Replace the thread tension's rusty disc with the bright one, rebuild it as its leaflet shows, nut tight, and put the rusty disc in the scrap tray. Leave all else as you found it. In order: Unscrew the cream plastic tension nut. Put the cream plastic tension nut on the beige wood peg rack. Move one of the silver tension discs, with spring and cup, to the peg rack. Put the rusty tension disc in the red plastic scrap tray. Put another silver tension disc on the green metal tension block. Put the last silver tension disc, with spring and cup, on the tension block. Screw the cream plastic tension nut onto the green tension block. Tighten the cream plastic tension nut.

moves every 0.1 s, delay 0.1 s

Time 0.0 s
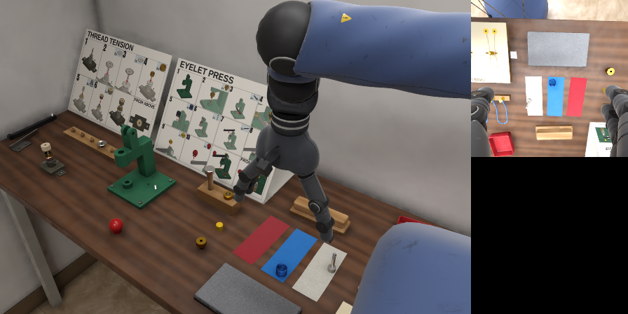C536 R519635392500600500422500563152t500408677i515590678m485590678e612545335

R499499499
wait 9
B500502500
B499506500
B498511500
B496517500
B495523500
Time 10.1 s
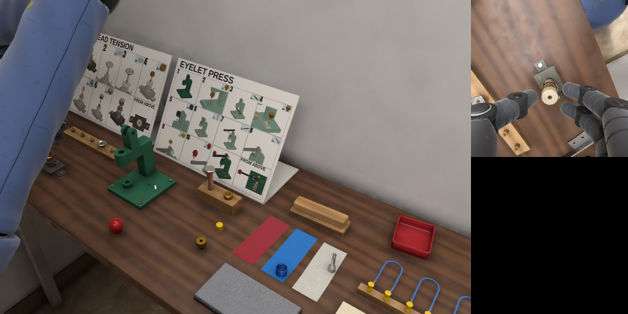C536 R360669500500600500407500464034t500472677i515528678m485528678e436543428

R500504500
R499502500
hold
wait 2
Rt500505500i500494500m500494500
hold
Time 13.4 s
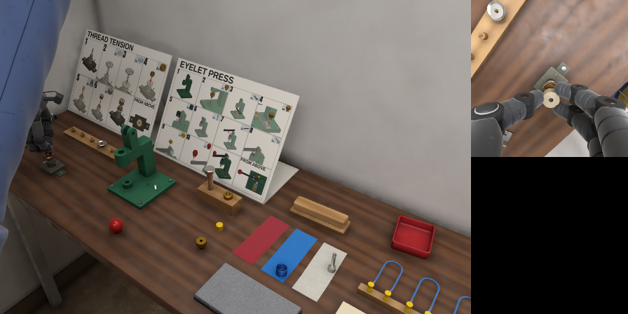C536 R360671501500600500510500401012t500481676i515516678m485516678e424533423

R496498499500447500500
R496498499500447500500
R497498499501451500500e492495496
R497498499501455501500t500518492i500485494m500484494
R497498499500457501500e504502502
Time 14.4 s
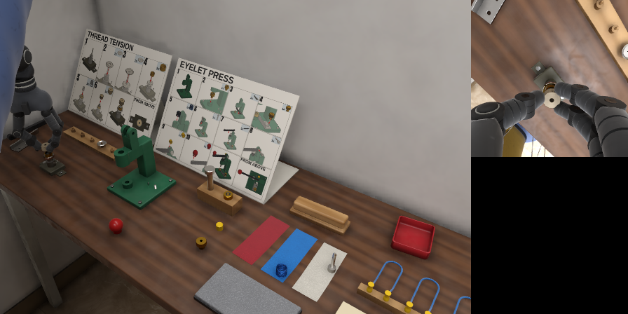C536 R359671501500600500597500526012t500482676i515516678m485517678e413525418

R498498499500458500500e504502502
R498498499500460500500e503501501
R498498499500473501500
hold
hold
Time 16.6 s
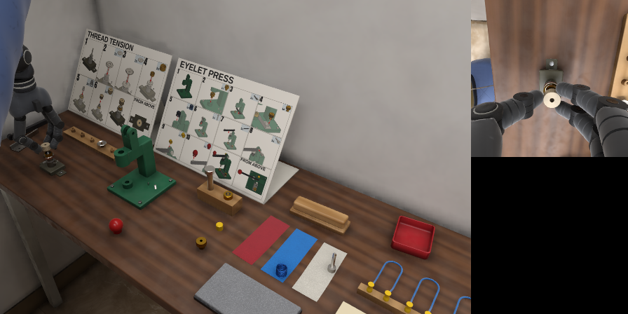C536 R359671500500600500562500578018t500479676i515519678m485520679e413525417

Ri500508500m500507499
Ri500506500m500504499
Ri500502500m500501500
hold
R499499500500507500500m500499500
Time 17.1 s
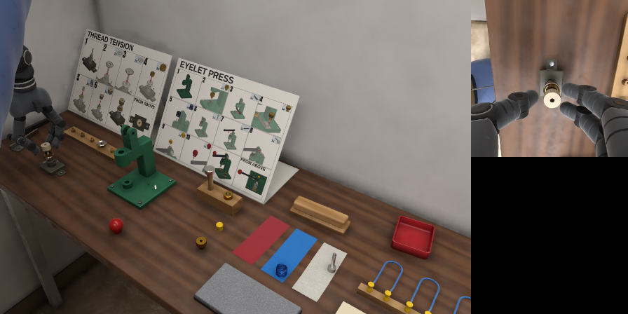C536 R359671500500600500562500578031t500473677i515526678m485527678e413525417

R498499501500518500500m500499500
R497499501500531500500
R498499501500542500500
R499499501500548500500
R499499501500550500500
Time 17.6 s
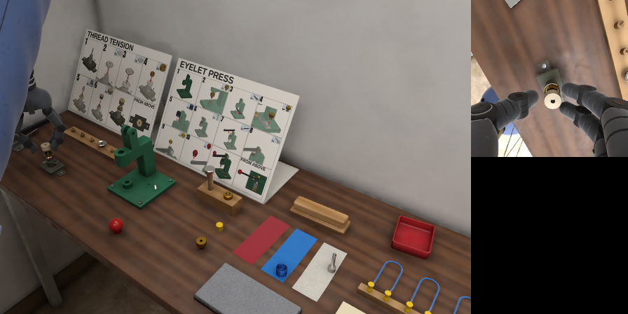C536 R359671501500600500593500537031t500473677i515526678m485526678e419529420

R499499500500550500500e518516511
R500499500500550500500
R500498500500550500500
R500499500500550500500
R501500501500550499500e513518510
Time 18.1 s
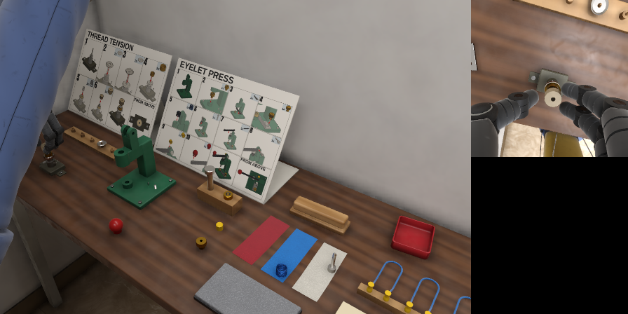C536 R359671501499600500585501448031t500473677i515526678m485526678e430538426

R500499500500550499500
R499499499500551500500
R500499499500551500500e514519509
R501500499500550500500
R500499499500550500500
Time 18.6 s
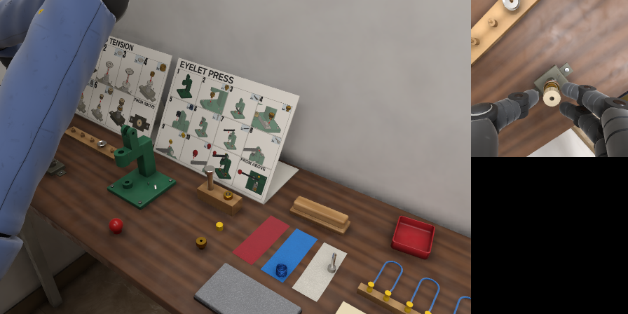C536 R360671501500600501509501400031t500473677i515526678m485526678e438547430

R501500499499550500500e510518509
R501499499499551500500
R500499499500550499500
R499499498500550499500
R499500498500550500500e507517507
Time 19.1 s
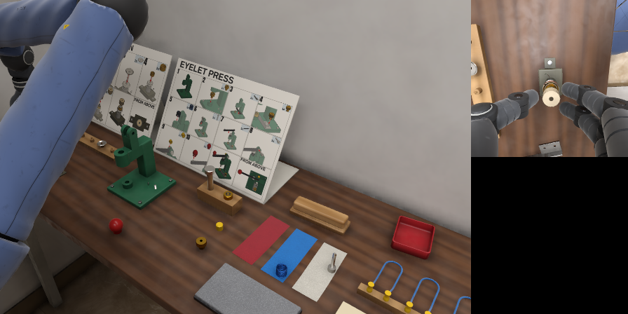C536 R361671500500600501425501433031t500473677i515526678m485526678e444557434

R499500498500550500500
R499499498500550500500
R498499498500550500500e506516506
R498499498500549500500
R498499498500547500500e500503502
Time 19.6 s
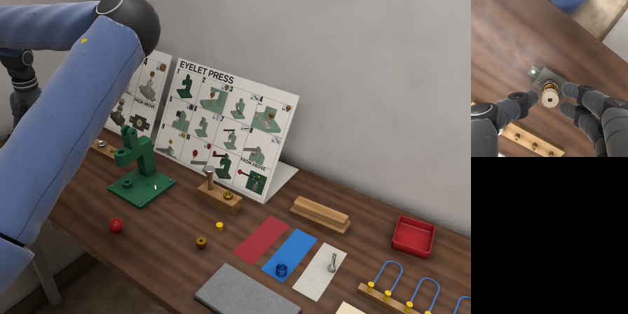C536 R360671500500600501402500520031t500473677i515526678m485526678e448565437

R498499499500546500500e497495499
R498499499500547500500
R498500499500542500500e503510504
R500500500500525500500
hold
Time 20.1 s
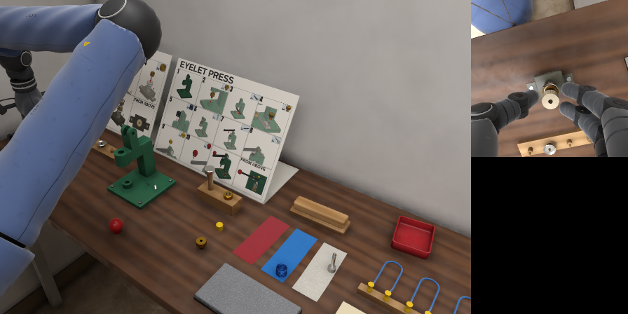C536 R360671500501600500446500584031t500473677i515526678m485526678e448567438

R499498499500501500500
hold
Rt500505500i500495500m500495500
hold
Rt500505500i500495500m500495500
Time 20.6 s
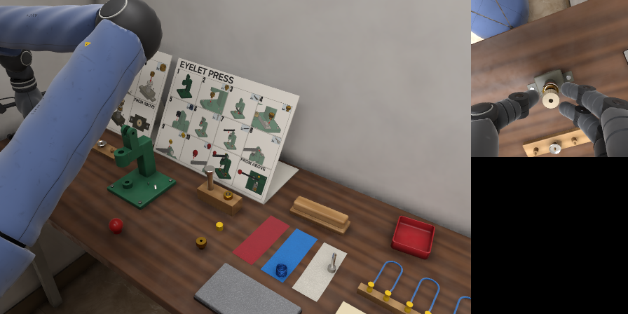C536 R360671499501600500449500586027t500475677i515524678m485524678e448568438

Rt500505500i500495500m500495500
Rt500505500i500495500m500495500
Rt500501500i500495500m500495500
R499500500500496500500t500499500i500495500m500499500e499496498
R499500500500486500500i500495500e494482493
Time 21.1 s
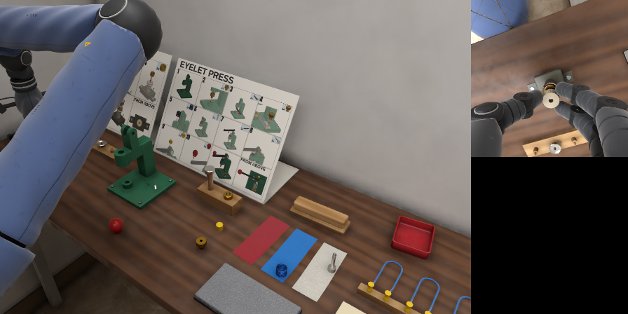C536 R360671499500600500448500585017t500479677i515517678m485519679e448568438

R500499499500474500500i500494500
R500498499500462500500t500505499i500498499m500496499
R501499500500455500500t500510496i500496497m500492497
R501499501500452500500t500514495i500494497m500488496
R500498501500451500500i500493497
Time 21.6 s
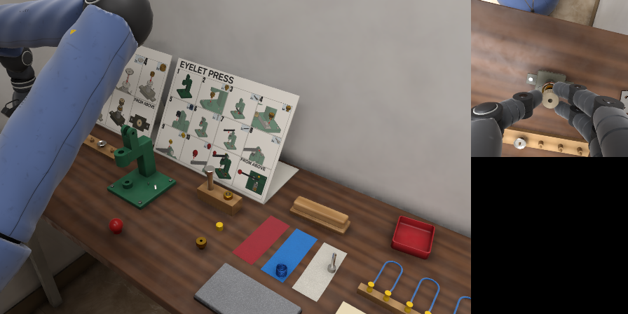C536 R360671499501600500408500540014t500479677i515514678m485518678e445560435

R500498501500451500500e492485493
R499498502500450500500
R499498502500449500500
R499498502501449500500e489482493
R498499502501449500500
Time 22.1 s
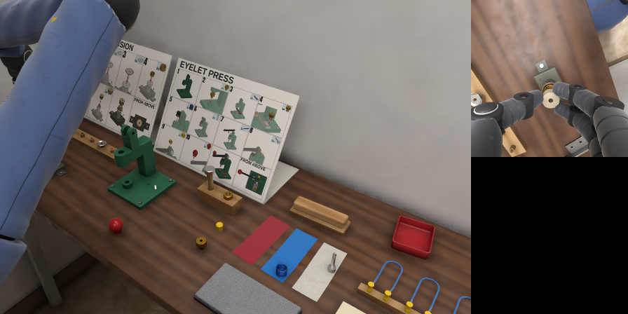C536 R361671500500600500413500451013t500480676i515513677m485517678e441552432

R498498502501449500500
R497498502500448500500e485483492
R497498501500449500500
R497498501500449500500
R497498501501449500500e483482491
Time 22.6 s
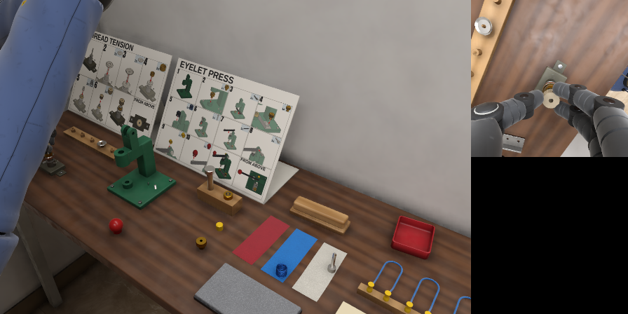C536 R361671501500600500489500401013t500481676i515514678m485518678e434542427

R496498500501449500500
R496498499500447500500
R496498499500446500500e480483491
R496498499500447500500
R496498498500447500500
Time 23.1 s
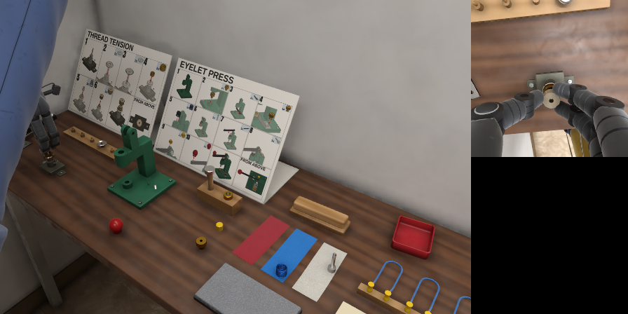C536 R360671501500600500576500435013t500481676i515514678m485518679e423532423

R497498498500446501500e479485489
R497498498500448501500
R498498497500452500500e489492494
R498498497500455500500t500510496m500488495e503500500
R499498498500457501500
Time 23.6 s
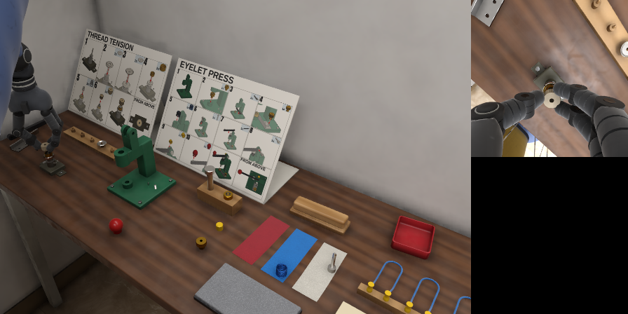C536 R359671501501600500597500523012t500482676i515514678m485518679e412525417

R499498498500458501500e504501500
R499498498500464500500e506503502
R499498499500480500500
R499498499500494500500
hold
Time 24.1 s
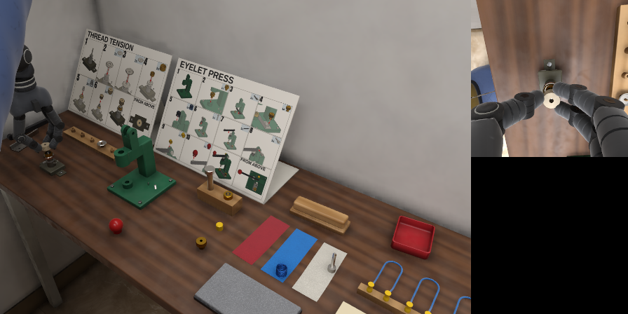C536 R359671500500600500569500572012t500481676i515514678m485518678e413525417

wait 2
Rt500506498i500496499m500492498
Rt500501500i500499500m500499500
Rt500499500i500501500m500501500
Rt500497500i500502500m500502500
Rt500496499i500504499m500503499
Rt500494500i500509500m500506500
Rt500495500i500511500m500507499
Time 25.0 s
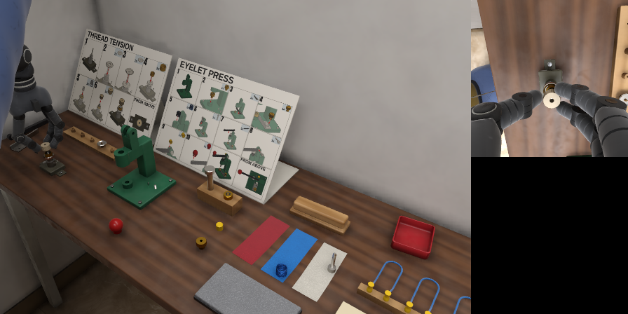C536 R359670500500600500569500572020t500478676i515517678m485522679e413525417

Rm500505499
Rt500498500i500504500m500501499
Rm500499500
R499499499500504500500i500499500
R499499500500515500500
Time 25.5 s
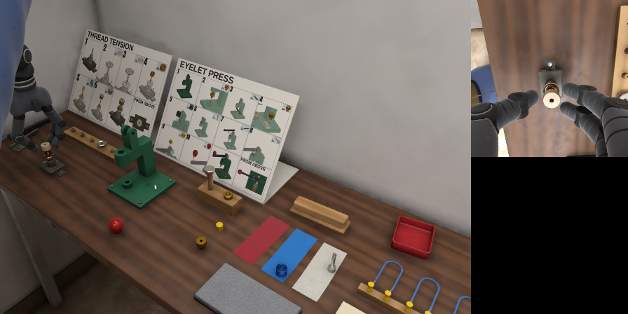C536 R359670500500600500570500572031t500473676i515527678m485526678e413525417

R499499501500528500500
R500499501500541500500
R500499500500550500500
R500499500500553500500
R499499501500554500500
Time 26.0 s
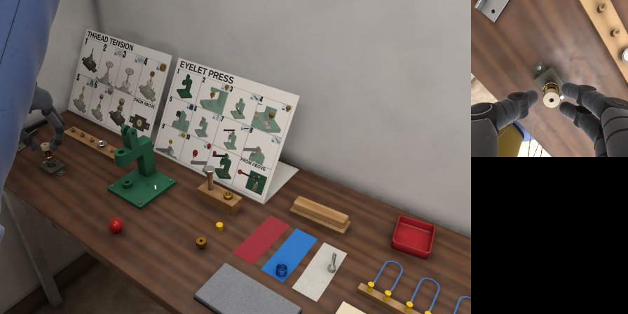C536 R359670501499600500599501512031t500473676i515526678m485526678e421530421

R500499501500554499500e516518511
R500500500500553499500
R499499500500552500500
R500499500500551500500e516518511
R501499501500551500500
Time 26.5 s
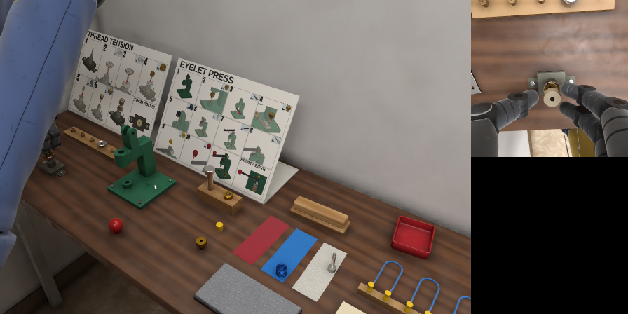C536 R360670501499600501565501424031t500473676i515526678m485526678e432540426

R500499500500551499500
R501500499500551499500e512519509
R500499499500551500500
R500499498500551500500
R501500498500551500500e510518508
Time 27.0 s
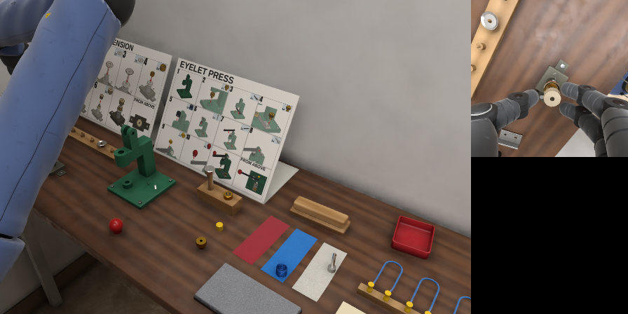C536 R361670501500600501477501403031t500473676i515526678m485526678e440550431

R500500498500551500500
R499499498500551500500
R500499498499550500500e508517508
R500499498499549500500
R499500498500549500500
